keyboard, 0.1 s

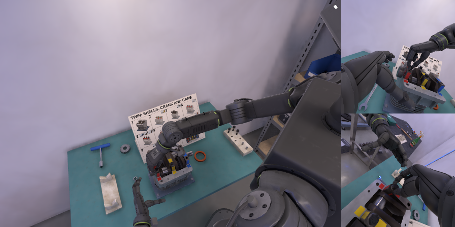R -93 748 389, 0 100 0, -85 0 -53, 0, tips 6 32 104, 20 49 105, 5 38 58, -8 35 52, -18 34 47. L -107 749 302, 51 36 78, 78 20 -59, 81, tips 12 25 95, 18 -104 95, 3 -104 96, -10 -104 93, -24 -101 75. Base. Camera 976, -3 72 70, 100 4 0

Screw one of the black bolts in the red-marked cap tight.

-
